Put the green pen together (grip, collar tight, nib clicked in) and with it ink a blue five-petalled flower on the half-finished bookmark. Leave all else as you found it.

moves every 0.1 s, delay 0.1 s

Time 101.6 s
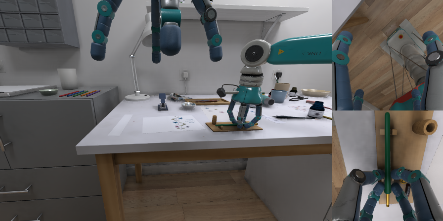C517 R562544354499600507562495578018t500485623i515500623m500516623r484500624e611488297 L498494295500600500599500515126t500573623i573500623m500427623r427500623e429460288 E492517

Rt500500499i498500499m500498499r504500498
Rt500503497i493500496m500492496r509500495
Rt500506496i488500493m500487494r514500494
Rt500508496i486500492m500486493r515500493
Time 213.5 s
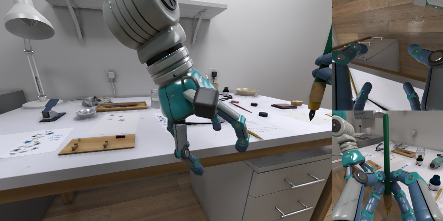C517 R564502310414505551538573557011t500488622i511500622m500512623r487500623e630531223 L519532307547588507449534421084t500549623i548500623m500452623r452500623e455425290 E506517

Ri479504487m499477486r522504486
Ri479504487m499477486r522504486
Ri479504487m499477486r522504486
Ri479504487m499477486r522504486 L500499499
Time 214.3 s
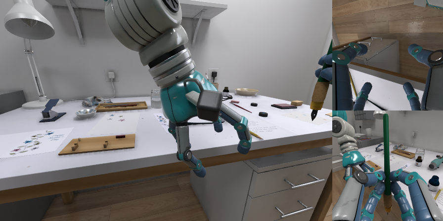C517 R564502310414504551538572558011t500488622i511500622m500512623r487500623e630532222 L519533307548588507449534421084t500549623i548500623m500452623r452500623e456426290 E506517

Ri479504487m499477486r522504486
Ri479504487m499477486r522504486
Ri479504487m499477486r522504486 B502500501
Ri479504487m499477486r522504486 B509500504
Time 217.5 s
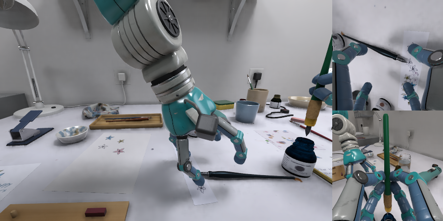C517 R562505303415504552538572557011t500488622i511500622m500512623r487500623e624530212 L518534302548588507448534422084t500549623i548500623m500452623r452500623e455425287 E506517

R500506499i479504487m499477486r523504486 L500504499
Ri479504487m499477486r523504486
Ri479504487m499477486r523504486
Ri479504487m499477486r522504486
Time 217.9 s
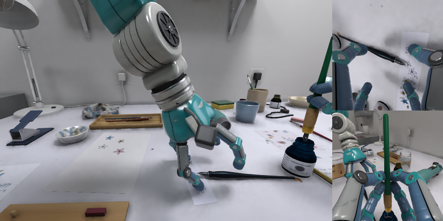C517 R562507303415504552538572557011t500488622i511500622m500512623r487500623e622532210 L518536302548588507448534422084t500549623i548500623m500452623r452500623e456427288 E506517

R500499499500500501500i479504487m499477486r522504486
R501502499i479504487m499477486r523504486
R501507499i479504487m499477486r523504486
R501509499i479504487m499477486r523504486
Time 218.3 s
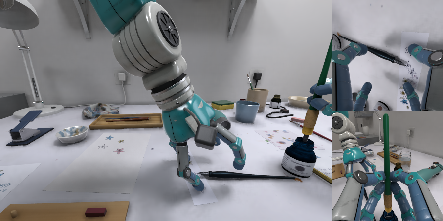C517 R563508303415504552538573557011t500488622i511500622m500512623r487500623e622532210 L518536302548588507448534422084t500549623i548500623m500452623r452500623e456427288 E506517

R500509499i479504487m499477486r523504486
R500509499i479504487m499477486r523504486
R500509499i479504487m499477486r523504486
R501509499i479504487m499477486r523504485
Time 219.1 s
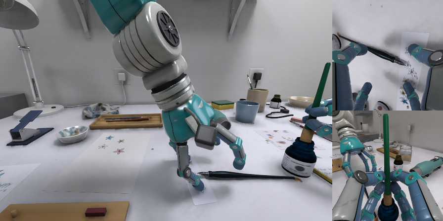C517 R563518302415504552538573557011t500488622i511500622m500512623r487500623e618536207 L518536302548588507448534422084t500549623i548500623m500452623r452500623e456427288 E506517

Ri480504487m499477486r523504486
Ri480504487m499477486r523504485
Ri480504487m499477486r523504485
R500499500i479504487m499477486r523504485
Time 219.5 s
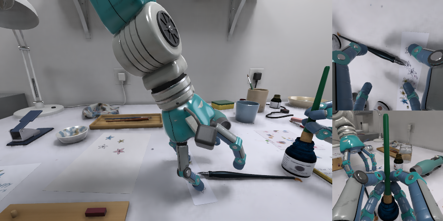C517 R563518302415504552538573557011t500488622i511500622m500512623r487500623e617536207 L518536302548588507448534422084t500549623i548500623m500452623r452500623e456427288 E506517

Ri479504487m499477485r523504485
R500497499i480504487m499477485r523504485
R500491499i480504487m499477486r523504485
R499484500i480504487m499477486r523504485
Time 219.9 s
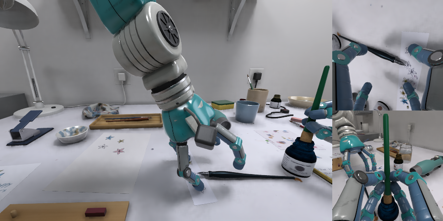C517 R563518302415504552538573557011t500488622i511500622m500512623r487500623e617536207 L518536302548588507448534422084t500549623i548500623m500452623r452500623e456427288 E506517

R499475500i480504487m499477486r523504485
R499466500i480504487m499477485r523504485
R499458500i480504487m499477485r523504485
R496455503500500499500i480504487m499477486r523504485
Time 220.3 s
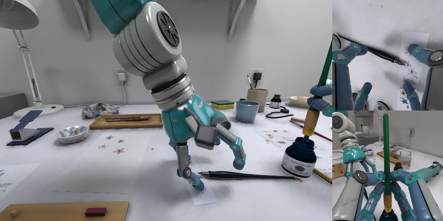C517 R563506303414504552538573557011t500488622i511500622m500512623r487500623e622532210 L518536302548588507448534422084t500549623i548500623m500452623r452500623e456427288 E506517

R484466514499497496500i480504487m499477486r523504485
R471482526497494492500i480504487m499477486r523504485
R465494532496492489500i480504487m499477485r523504485
R464500532495490487500i480504487m499477485r523504485
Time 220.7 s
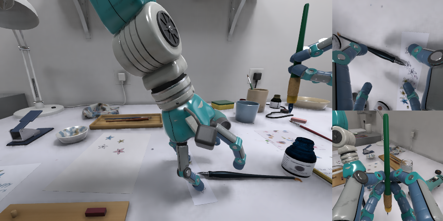C517 R554495311412512546540571558011t500488622i511500622m500512623r487500623e628522225 L518536302548588507448534422084t500549623i548500623m500452623r452500623e456427288 E506517

R464503527495489486500i480504487m499477486r523504485
R465505523495489486500i480504487m499477486r523504485
R466507518495489487500i480504487m499477486r523504485
R465508515495489487500i480504487m499477485r523504485
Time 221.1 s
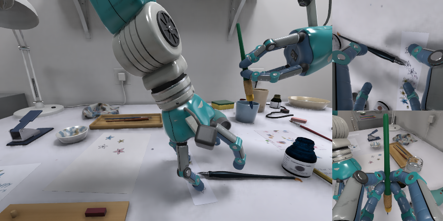C517 R539497322410533529544568559011t500488622i511500622m500512623r487500623e624512250 L518536302548588507448534422084t500549623i548500623m500452623r452500623e456427288 E506517

R465509512495489487500i480504487m499477485r523504485
R465510509495489487500i480504487m499477485r523504485
R464512507495488487500i480504487m499477486r523504485
R462513507495488487500i480504487m499477486r523504485
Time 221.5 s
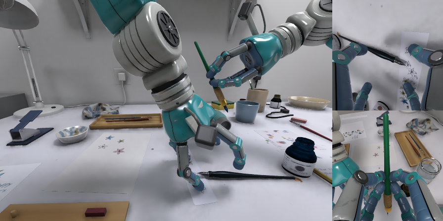C517 R523503327415551510546564562011t500488622i511500622m500512623r487500623e612504268 L518536302548588507448534422084t500549623i548500623m500452623r452500623e456427288 E506517

R461513507495489488500i480504487m499477486r523504485
R462512507495490489500i480504487m499477485r523504485
R463512507496491490500i480504487m499477485r523504485
R464512507497492491500i480504487m499477485r523504485
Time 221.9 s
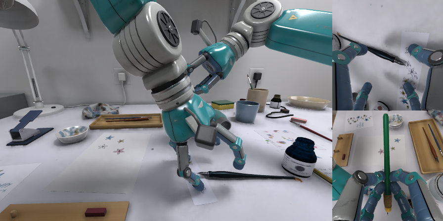C517 R507510330425565492546561564011t500488622i511500622m500512623r487500623e595497281 L518536302548588507448534422084t500549623i548500623m500452623r452500623e456427288 E506517

R468511506497494494500i480504487m499477485r523504485
R472510505498497496500i480504487m499477486r523504485
R480512503500499498500i480504487m499477486r523504485
R486514502i480504487m499477485r523504485
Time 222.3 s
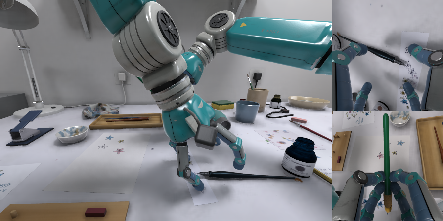C517 R494515332431571483546560566011t500488622i511500622m500512623r487500623e578492287 L518536302548588507448534422084t500549623i548500623m500452623r452500623e456427288 E506517

R494514501i480504487m499477485r523504485
R498511499500500500500i480504487m499477485r523504485
R500506499i480504487m499477485r523504485
Ri480504487m499477486r523504485
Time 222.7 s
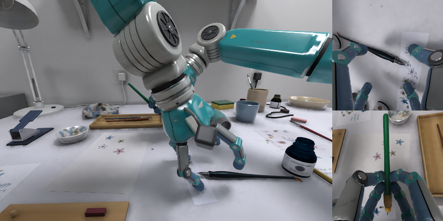C517 R491521333431571483546560566011t500488622i511500622m500512623r487500623e574494287 L518536302548588507448534422084t500549623i548500623m500452623r452500623e456427288 E506517

Ri480504487m499477486r523504485
Ri480504487m499477485r523504485
Ri480504487m499477485r523504485
Ri480504487m499477485r523504485
Rt500513492i480504487m499477485r523504485
Ri480504487m499477485r523504485
R500499499i480504487m499477485r523504485 L500499499500499500500
R501504498i480504487m499477485r523504485 L500500499
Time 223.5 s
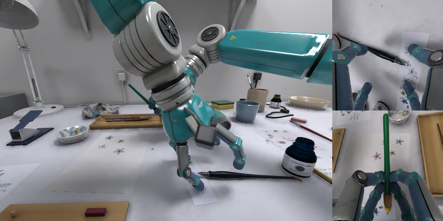C517 R491522333431571483546560566011t500488622i511500622m500512623r487500623e574494287 L518536302548588507448534422084t500549623i548500623m500452623r452500623e456427288 E506517

R501509498i480504487m499477486r523504485 L499502499
R501511498t500513493i480504487m499477486r523504485 L499503499500500499500
R500511498i480504487m499477486r523504485 L500502499
R498509498i480504487m499477486r523504485 L500502499
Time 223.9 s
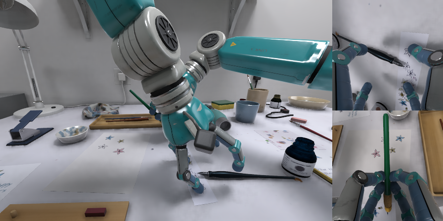C517 R492526332431571484546560566011t500488622i511500622m500512623r487500623e575496287 L518537302548587507449535421084t500549623i548500623m500452623r452500623e455428289 E506517

R497506499i480504487m499477485r523504485 L500503499
R497504500i480504487m499477485r523504485 Lr499500501
R497502500i480504487m499477485r523504485 L500503499t500500501
R498501500i480504487m499477485r523504485 Lr498500501
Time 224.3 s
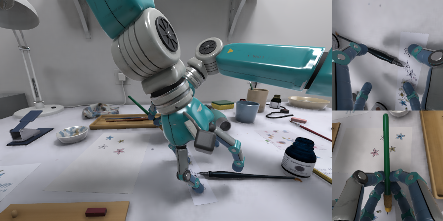C517 R491529332431571484546560566011t500488622i511500622m500512623r487500623e574498286 L518537302548587507449535421084t500549623i548500623m500452623r452500623e456428289 E506517

R499501500i480504487m499477485r523504485
Ri480504487m499477485r523504485
R500499499i480504487m499477486r523504485
Ri480504487m499477486r523504485 Lr497500500
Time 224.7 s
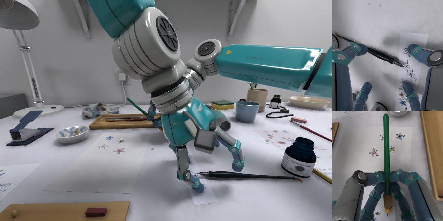C517 R490530332431571484546560566011t500488622i511500622m500512623r487500623e573498286 L518537302548588507449534421083t500548623i548500623m500452623r452500623e456428289 E506517

Ri480504487m499477486r523504485
Ri480504487m499477486r523504485
Ri480504487m499477486r523504485
Ri480504487m499477486r523504485 Lt500501500
Ri480504487m499477486r523504485 Lr496500500
Ri480504487m499477486r523504485 Lr496500501
Ri480504487m499477486r523504485
Ri480504487m499477486r523504485
R498499499i480504487m499477486r523504485 Lr495500501
R496500498i480504487m499477486r523504485
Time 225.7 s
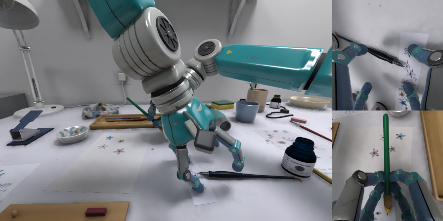C517 R490529332431571484546560566011t500488622i511500622m500512623r487500623e573498286 L518537302548587507449534421083t500548623i548500623m500452623r452500623e456428289 E506517

R495500498i480504487m499477486r523504485
R496499498i480504487m499477486r523504485 Lr495500500
R497499499i480504487m499477486r523504485
R497499501i480504487m499477486r523504485 Lr494500500
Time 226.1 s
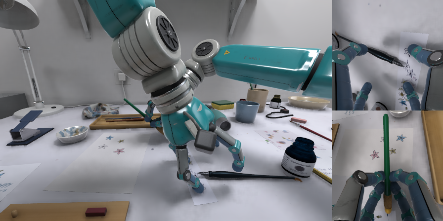C517 R488530332431571484546560566011t500488623i511500622m500512623r487500623e572498286 L518537302548588507449535421083t500548623i548500623m500452623r452500623e456428289 E506517

R496499502i480504487m499477486r523504485
R497498502i480504487m499477486r523504485
R500496501i480504487m499477486r523504485
R503494500500500500500i480504487m499477486r523504485
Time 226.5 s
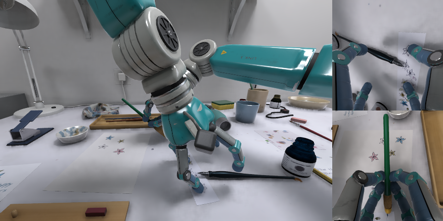C517 R487530332432571483546560566011t500488622i511500622m500512623r487500623e571498287 L518537302548588507449534421083t500548623i548500623m500452623r452500623e456428289 E506517

R508494500i480504487m499477486r523504485 Lt500502501r493500500
R512497499i480504487m499477485r523504485
R507501499i480504487m499477485r523504485
R499504500i480504487m499477485r523504485
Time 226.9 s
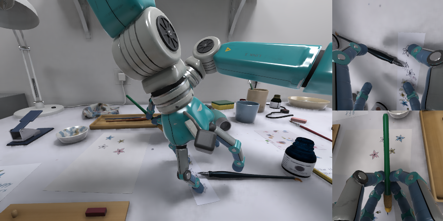C517 R490528332432571484546560566012t500488622i511500622m500512623r487500623e573498287 L518537302548588507449534421083t500548623i548500623m500452623r452500623e456428289 E506517

R496503501i480504487m499477485r523504485 Lt500502500r493500500
R496501501i480504487m499477486r523504485
R496499501i480504487m499478486r523504485
R496499501i480504487m499478486r523504485
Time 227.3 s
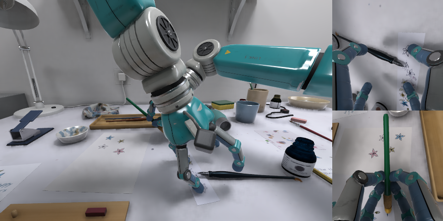C517 R489530333432571483546560566011t500488623i511500622m500512623r487500623e572498287 L518537302548588507449534421083t500548623i548500623m500452623r452500623e456428289 E506517

R497499501i480504487m499478486r523504485
R496499499i480504487m499478486r523504485 Lr492500500
R496499498i480504487m499478486r523504485
R497498497i480504487m499478486r522504485
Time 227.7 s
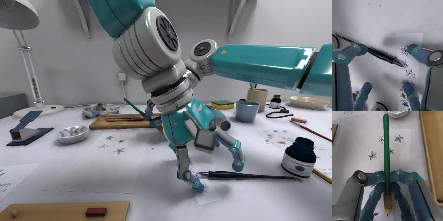C517 R488530333432571483546560566011t500488623i511500622m500512623r487500623e570497287 L518537302548588507449534421083t500548623i548500623m500452623r452500623e456428289 E506517

R500496498i480504487m499478486r522504485
R504495498i480504487m499478486r522504485 Lt500503500
R513495496i480504487m499477486r522504486
R520497493i480504487m499477486r522504486
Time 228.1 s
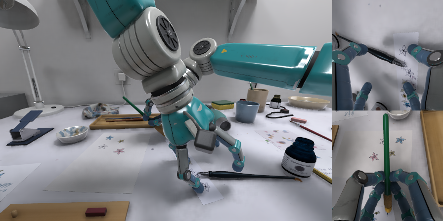C517 R488529332432571484546560566011t500488622i511500622m500512623r487500622e571497287 L518537302548588507449534421083t500548623i548500623m500452623r452500623e456428289 E506517

R513501495i480504487m499478486r522504486
R502504498i480504487m499477486r522504486 Lr491500500
R497503501i480504487m499477486r522504486
R498501503i480504487m499477486r522504486 Lt500503499
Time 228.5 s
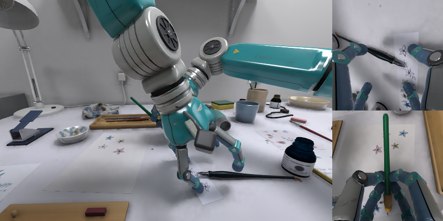C517 R492529330431571484546560566011t500488622i511500622m500512623r487500622e577499286 L518537302548588507449534421084t500548623i548500623m500452623r452500623e456428289 E506517

R499499504i480504487m499477486r522504486
R498499503i480504487m499478486r522504486
R497499502i480504487m499477486r522504486 Lt500502500
R496499501i480504487m499477486r522504486
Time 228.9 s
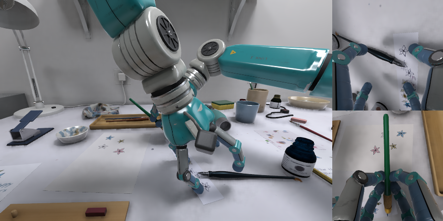C517 R492530332432571483546560566011t500488622i511500622m500512623r487500622e575499286 L518537302548587508449535421085t500550622i548500623m500452623r452500623e456428289 E506517

R496499501i480504487m499477486r522504486 Lt500501501
R496499501i480504487m499477486r522504486
R496499501i480504487m499477486r522504486
R496499502i480504487m499477486r522504486
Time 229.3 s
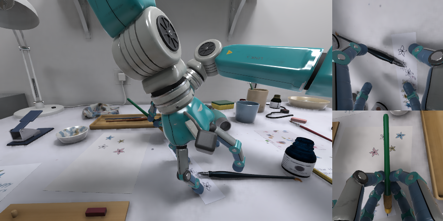C517 R490530332432571483546560566011t500488623i511500622m500512623r487500622e573498286 L518537302548588507449535421085t500550623i548500623m500452623r452500623e456428289 E506517

R497499503i480504487m499477486r522504486 Lr491500500
R498499503t500514492i480504487m499477486r522504486 Lt500500501
R499498503i480504487m499477486r522504486
R499498503i480504487m499477486r522504486
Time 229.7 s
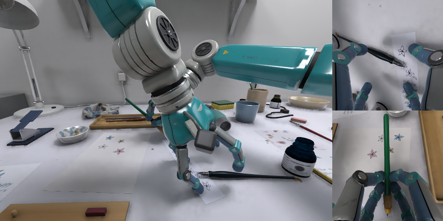C517 R489530334432571483546560566011t500488622i511500622m500512623r487500622e571497287 L518537302548588507449534421084t500549623i548500623m500452623r451500623e456428289 E506517

R500499504i480504487m499477486r522504486
R502499503i480504487m499477486r522504486
R503496502i480504487m499477486r522504486
R505494499i480504487m499477486r522504486
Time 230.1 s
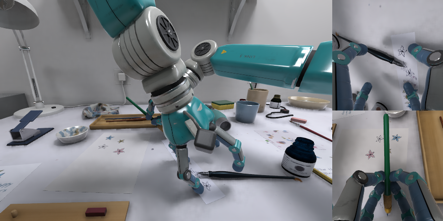C517 R489530335432571483546560566011t500488622i511500622m500512623r487500622e570496287 L518537302548588507449534421084t500549624i548500623m500452623r451500623e456428289 E506517

R509495491i480504487m499477486r522504486 Lt500500499
R513498484i480504487m499477486r522504486
R509499487i480504487m499477486r522504486
Ri480504487m499477486r522504486
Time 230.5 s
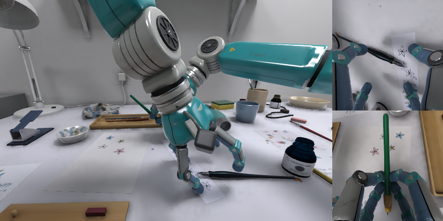C517 R493528332432571484546559566011t500488622i511500622m500512623r487500622e576498286 L518537302548588507449534421084t500549623i548500623m500452623r451500623e456428289 E506517

R500499499i480504487m499477486r522504486
Ri480504487m499477486r522504486 Lt500500501
Ri480504487m499477486r522504486
R500496500i480504487m499477486r522504486 L500501500t500499501
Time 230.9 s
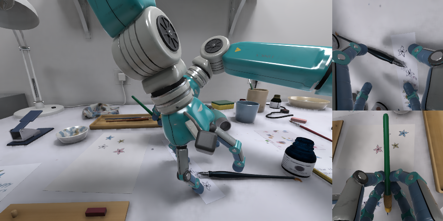C517 R493528330432571484546560566011t500488622i511500622m500512623r487500622e578499286 L518537302548588508449535421084t500549623i548500623m500452623r451500623e456428289 E506517

R499494500i480504487m499477486r522504486 L500499500
R499494501500501499500i480504487m499477486r522504486 L500496499
R498496501500503499500i480504487m499477486r522504486 L499494499t500505500i505500500m500495500r488500499
R497498502499504499500i480504487m499477485r522504486 L500493500t500514500i513500500m500487500r483500498
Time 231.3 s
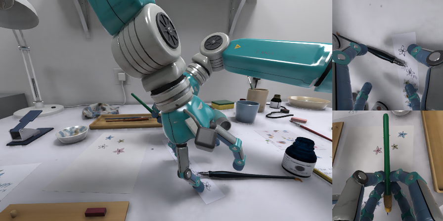C517 R493527331432572484547559565011t500488622i511500622m500512623r487500622e577498286 L518536301548587507449534421083t500548624i548500623m500452623r445500623e456427288 E506517

R496499502499505498500i480504487m499477485r522504486 L501493500500499500500t500521499i521500500m500479500r484500499
R496499502499505498500i480504487m499477485r522504486 L501493502500498500500t500518500i520500500m500480500r488500500
R496499502499506498500i480504487m499477486r522504486 L500494503500498499500t500510500
R496500503499506498500i480504487m499477486r522504486 L501495504500497499500t500505500r499500501
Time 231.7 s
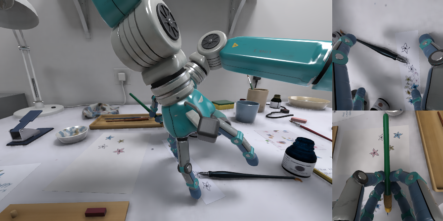C517 R492527332433573488553559560011t500488622i511500622m500512623r487500622e577497286 L518534302548587508450534420126t500570624i570500624m500430623r427500622e455426287 E506517

R496500503499506498500i480504487m499477485r522504486 L501497504500496499500
R497500503499507498500i480504487m499477485r522504486e498503499 L502497504501495499500e498501502
R496500503499507498500i480504487m499477485r522504486 L502497504501495498500e497502503
R496500502499507498500i480504487m499477485r522504486 L501497505501495498500e497502503
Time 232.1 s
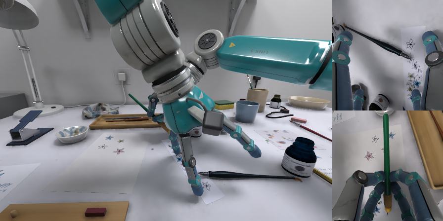C517 R490527334434575493561559554011t500488622i511500622m500512623r487500622e576497287 L518533304549586511456536418126t500573623i573500623m500427623r427500623e454426288 E506517

R496500502499507499500i480504487m499477485r522504486 L501497505501495499500e498502502
R497500502499507499500i480504487m499477485r522504486 L502498505500495499500e498503502
R496500502499506499500i480504487m499477485r522504486 L502498504500495498500
R496499503500506498500i480504487m499477485r522504486 L501497504501495498500
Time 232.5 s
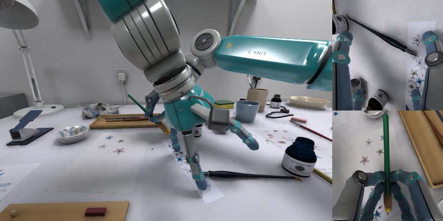C517 R489528335435576498567558546011t500488622i511500622m500512623r487500622e575497287 L519532307550585515463537415126t500573623i573500623m500427623r427500623e453426289 E506517

R496500503500505499500i480504487m499477485r522504486 L501497504501496499500
R496500502500504499500i480504487m499477485r522504486 L502498504500497499500
R497501502499503499500i480504487m499477485r522504486 L502500505500497499500
R497501502i480504487m499477485r522504486 L501502503e497507506
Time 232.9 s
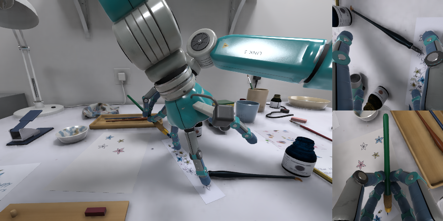C517 R487528337436577502571557541011t500488622i511500622m500512623r487500622e574496287 L520531309551584518469538413126t500573623i573500623m500427623r427500623e453427289 E506517

R497502501500501500500i480504487m499477485r522504486 L501504501
R497502500i480504487m499477485r522504486 L500503500
R498502500i480504487m499477485r522504486 L500503499
R499501500i480504487m499477485r522504486 L500503499
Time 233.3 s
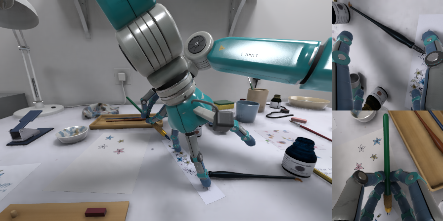C517 R486530338436577503571558540011t500488622i511500622m500512623r487500622e572496287 L520533310551584519470538413126t500573623i573500623m500427623r427500623e452429291 E506517

R499501500i480504487m499477485r522504486 L500504499e495509507
Ri480504487m499477486r522504487 L500504499
R499501500i480504487m499477486r522504487 L500506499
Ri480504487m499477485r522504486
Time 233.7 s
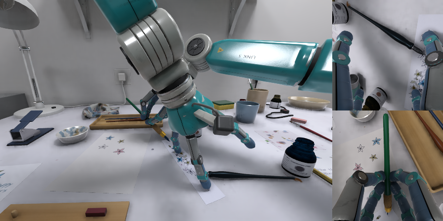C517 R485531338436577503571557540011t500488622i511500622m500512623r487500623e571497287 L520534310551584520470539413126t500573623i573500623m500427623r427500623e451431293 E506517

R499500500i480504487m499477485r522504486
Ri480504487m499477485r522504486
R500499500i480504487m499477486r522504486
Ri480504487m499477486r522504486 Lt500500499
Ri480504487m499477486r522504486
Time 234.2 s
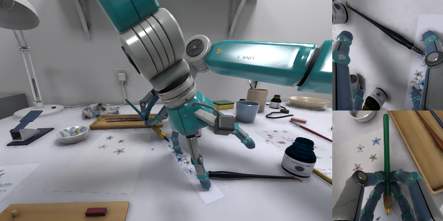C517 R485531338436577503571557540011t500488622i511500622m500512623r487500623e571497287 L520534310550584519469538413126t500573623i573500623m500427623r427500623e452431292 E506517

Ri480504487m499477485r522504486
Ri480504487m499477485r522504486 Lr501500500
Ri480504487m499477486r522504486
Ri480504487m499477486r522504486 Lt500500501
Ri480504487m499477486r522504486
Ri480504487m499477486r522504486 Lr501500501
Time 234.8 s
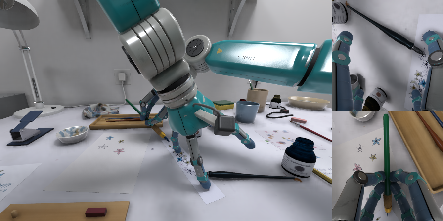C517 R485531338436577503571557540011t500488622i511500622m500512623r487500623e571497287 L520534310550584520470538413126t500573622i573500623m500427623r427500623e452431292 E506517

Ri480504487m499477485r522504486
R498499500i480504487m499477485r522504486
R496499500i480504487m499477486r522504486
R494499500i480504487m499477486r522504486
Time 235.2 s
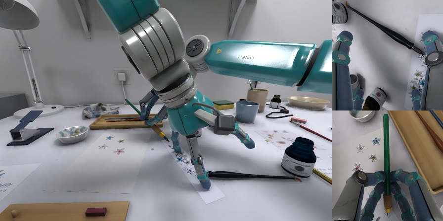C517 R485531338436577503572557540011t500488622i511500622m500512623r487500623e571497287 L520534310550584519470538413126t500573623i573500623m500427623r427500623e452430292 E506517

R495499501i480504487m499477486r522504486
R496498502i480504487m499477486r522504486
R497498504i480504487m499477486r522504486
Ri480504487m499477486r522504486
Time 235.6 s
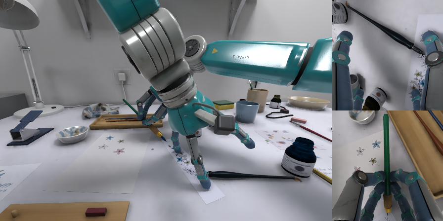C517 R483531339436577503571557540011t500488622i511500622m500512623r487500623e569496287 L520534310550585519470538413126t500573623i573500623m500427623r427500623e452430292 E506517

Ri480504487m499477485r522504486
Ri480504487m499477485r522504486
Ri480504487m499477485r522504486
Ri480504487m499477486r522504486
R501498500i480504487m499477486r522504486
R502496499i480504487m499477486r522504486
R506496498i480504487m499477485r522504486
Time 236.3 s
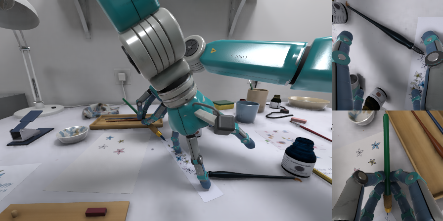C517 R483531339436577503571557540011t500488622i511500622m500512623r487500623e568496288 L520534310550584519470538413126t500573623i573500623m500427623r427500623e452430292 E506517

R508498497i480504487m499477485r522504486
R505501498i480504487m499477485r522504486
R500502500i480504487m499477485r522504486
R497502502i480504487m499477485r522504486
